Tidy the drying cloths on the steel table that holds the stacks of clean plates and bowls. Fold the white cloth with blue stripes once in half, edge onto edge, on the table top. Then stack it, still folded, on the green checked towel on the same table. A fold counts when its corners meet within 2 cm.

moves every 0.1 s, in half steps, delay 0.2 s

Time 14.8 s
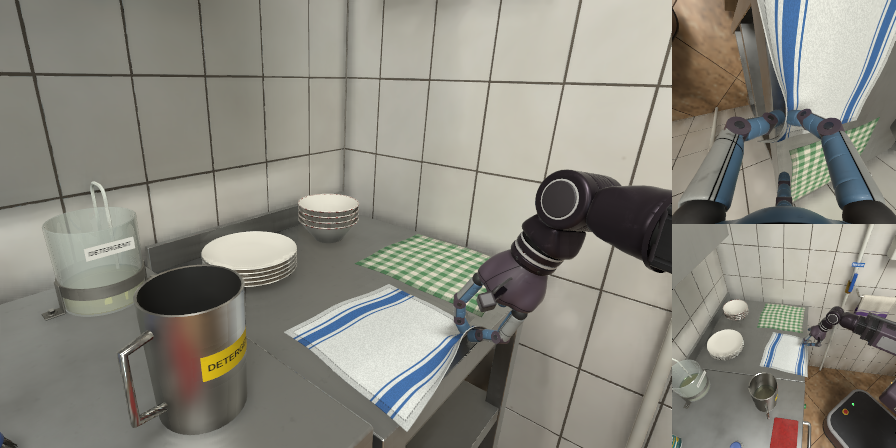C521 R551593379474593525479469593064t500493646i507507647m412551636e577536341

R477516531473512475500
R477514531473508475500
R479510532472504476500
R478506534470502475500
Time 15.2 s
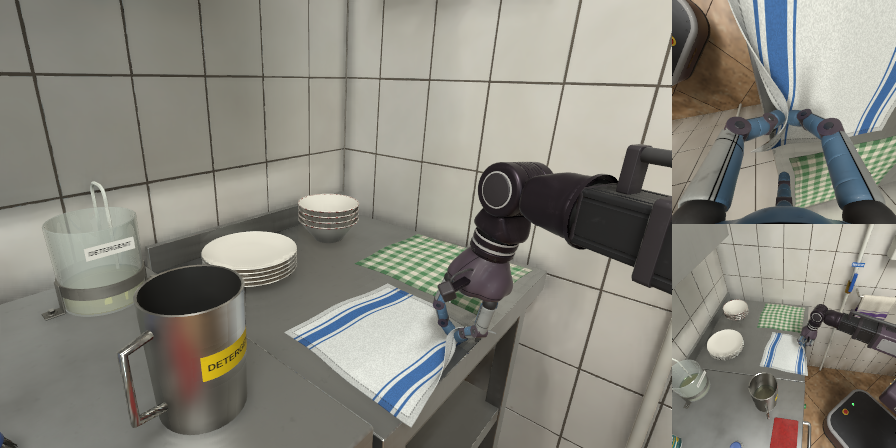C521 R548596383488598514482484597064t500493646i507507647m412551636e568536351

R478502534470502475500
R476498533470500475500
R477494531470500475500
R477488531468500475500
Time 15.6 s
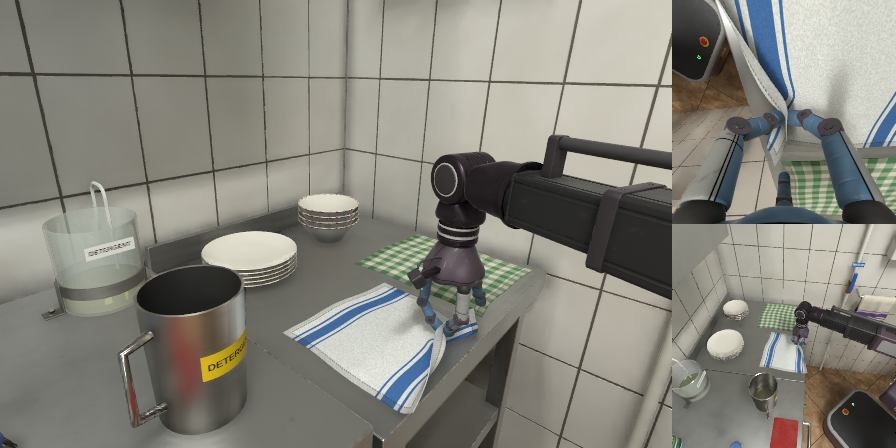C521 R545597388502600497483503598064t500493646i507507647m412551636e557536366

R475484535468500475500
R465480550469500477500
R457478561473500479500
R464484551481500485500
